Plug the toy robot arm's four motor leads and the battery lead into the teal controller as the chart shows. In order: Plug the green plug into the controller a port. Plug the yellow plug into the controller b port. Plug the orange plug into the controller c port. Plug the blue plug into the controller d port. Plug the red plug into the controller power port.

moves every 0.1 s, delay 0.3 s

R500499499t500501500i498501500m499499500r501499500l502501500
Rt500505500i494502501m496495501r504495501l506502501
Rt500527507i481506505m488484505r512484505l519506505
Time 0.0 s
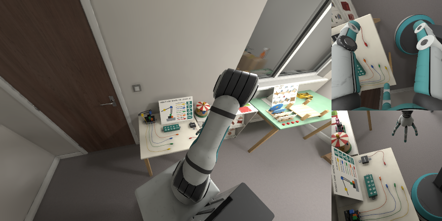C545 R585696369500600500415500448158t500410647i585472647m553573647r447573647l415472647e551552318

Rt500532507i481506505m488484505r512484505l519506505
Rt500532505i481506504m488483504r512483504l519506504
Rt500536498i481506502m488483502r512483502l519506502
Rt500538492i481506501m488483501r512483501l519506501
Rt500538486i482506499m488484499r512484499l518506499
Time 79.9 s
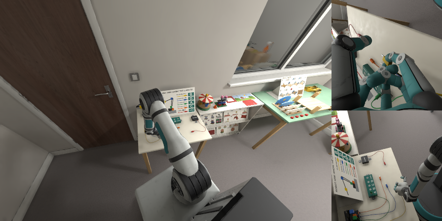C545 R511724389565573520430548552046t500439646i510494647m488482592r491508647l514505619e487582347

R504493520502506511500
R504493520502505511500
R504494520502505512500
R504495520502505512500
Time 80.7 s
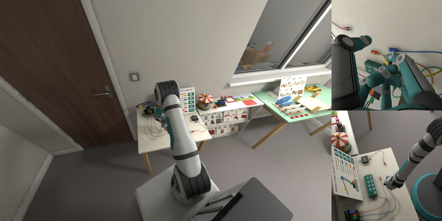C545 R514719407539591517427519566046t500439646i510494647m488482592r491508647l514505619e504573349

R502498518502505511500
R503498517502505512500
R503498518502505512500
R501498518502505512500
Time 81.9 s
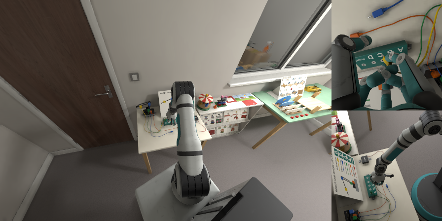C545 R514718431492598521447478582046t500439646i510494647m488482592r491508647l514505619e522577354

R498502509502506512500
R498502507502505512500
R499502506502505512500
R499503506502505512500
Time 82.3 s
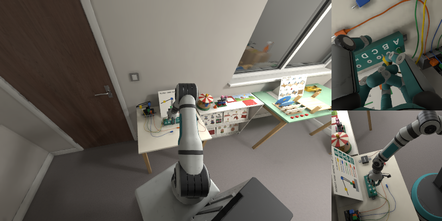C545 R513719436477594524459468585046t500439646i510494647m488482592r491508647l514505619e526581356

R499503505502505511500
R499503503502504509500
R499503502502503507500
R498503501501502504500
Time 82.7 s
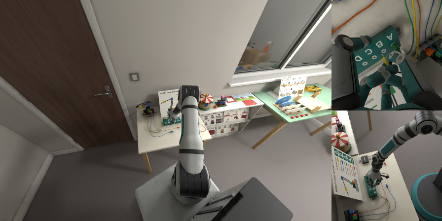C545 R512720440463588529472460587046t500439646i510494647m488482592r491508647l514505619e531585358

R498502500
R499500500
hold
hold
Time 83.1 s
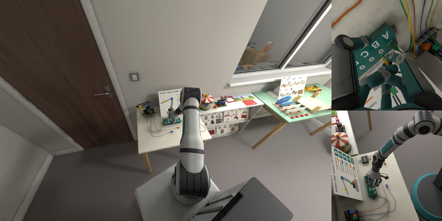C545 R511722441456583533481456588046t500439646i510494647m488482592r491508647l514505619e533588359

hold
hold
R499499498
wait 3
R499499500
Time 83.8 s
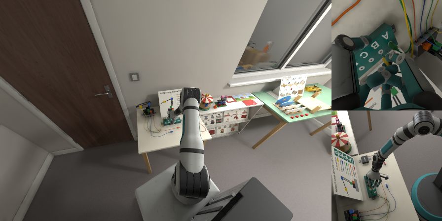C545 R510722441456583533481455587046t500439646i510494647m488482592r491508647l514505619e533589359

R499500500
R499501500
R499502499
hold
R500501499
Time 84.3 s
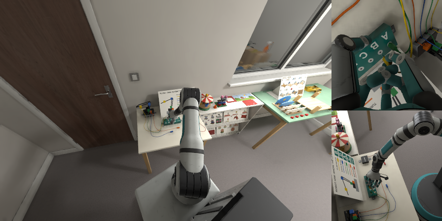C545 R510723441456583533481455587046t500439646i510494647m488482592r491508647l514505619e533589359

hold
R500500499
hold
hold
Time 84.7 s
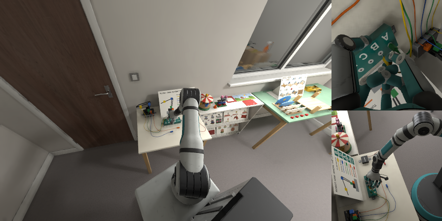C545 R510724442456583533481455587046t500439646i510494647m488482592r491508647l514505619e532590360

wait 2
R500500499
R501501499
hold
R500500500
hold
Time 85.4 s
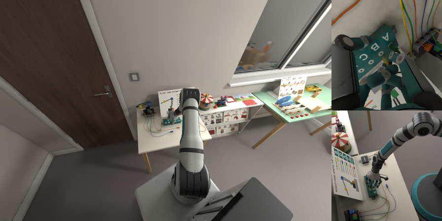C545 R510724442456583533481455587046t500439646i510494647m488482592r491508647l514505619e532590360

R500500499
hold
R500500499
hold
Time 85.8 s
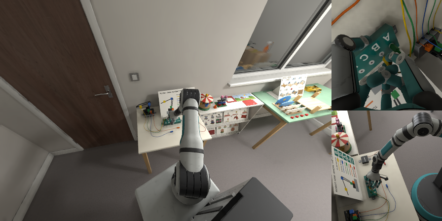C545 R510725442456583533481455587046t500439646i510494647m488482592r491508647l514505619e533591360

hold
R500500499
hold
hold
R500500500
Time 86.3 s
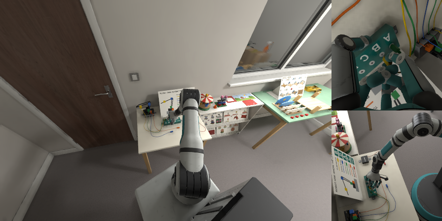C545 R510725442456583533481455587046t500439646i510494647m488482592r491508647l514505619e533591360

hold
R500501499
hold
R500501499
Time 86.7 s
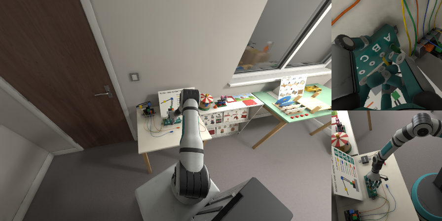C545 R510726442456583533481455587046t500439646i510494647m488482592r492508647l514505619e533592360

R500502499
hold
R500498499
hold
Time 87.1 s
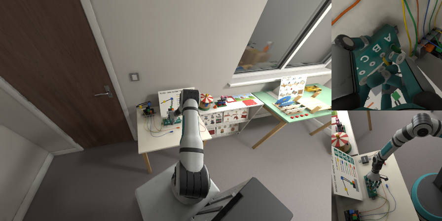C545 R510726442456583533481455587046t500439646i510495647m488482592r492508647l514505619e533592361

hold
hold
hold
hold
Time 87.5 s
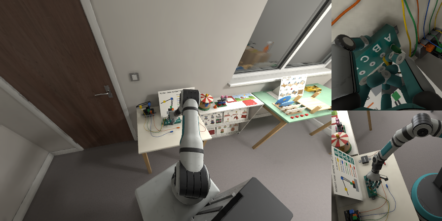C545 R510726442456583533481456588046t500439646i510495647m488482592r491508647l514505619e533592360

R500499499
hold
R501500499
hold
R500501499
hold
R500502498
hold
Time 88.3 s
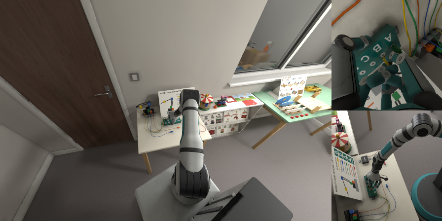C545 R510726442456583533481455587046t500439646i510495647m488482592r492508647l514505619e533592361

R500502499
R500502499
hold
R500502499
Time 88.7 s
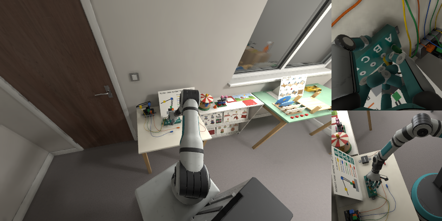C545 R510727442456583533481455587046t500439646i510495647m488482592r492508647l514505619e533593361

R500502499
R500503499
hold
R500504499
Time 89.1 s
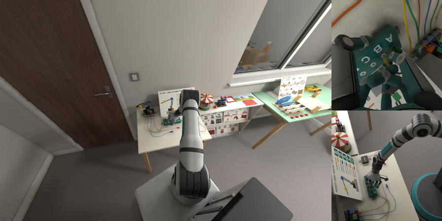C545 R510727442456583533481455587046t500439646i510495647m488482592r492508647l514505619e533593361

hold
R500504498
R500504499
R500505499
